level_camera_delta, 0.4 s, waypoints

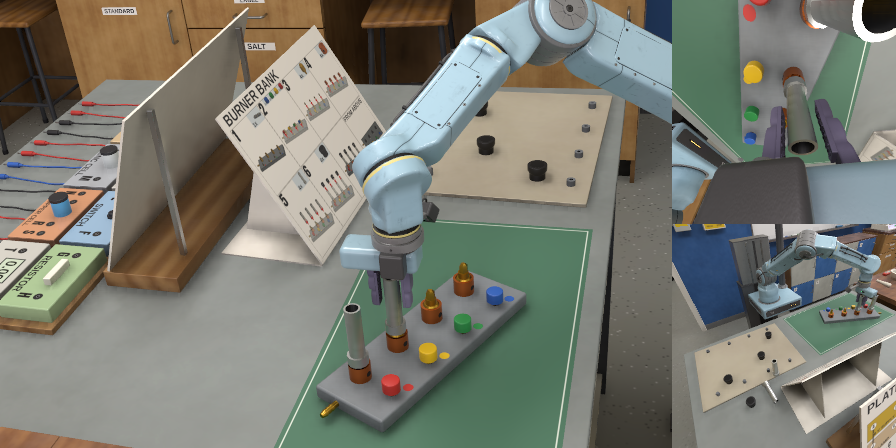R 9 749 1026, 0 100 0, -96 0 29, 31. Base. Camera 860, -6 52 85, 99 11 0

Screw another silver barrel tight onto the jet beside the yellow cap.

R501500507500447500500
